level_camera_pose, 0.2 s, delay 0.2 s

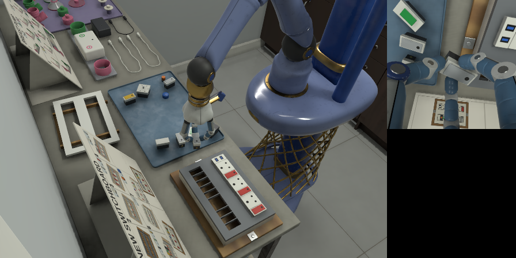R 45 811 709, 0 100 1, 17 1 -99, 21, tips 0 -17 146, 16 9 146, -17 10 146. Base. Camera 927, 3 74 67, 100 -5 0
R511703427500600501517501401021t500500500i500500500m500500500 B500500500

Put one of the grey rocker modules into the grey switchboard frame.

R515702418499600500544500410006t500505498i489497495m510497496
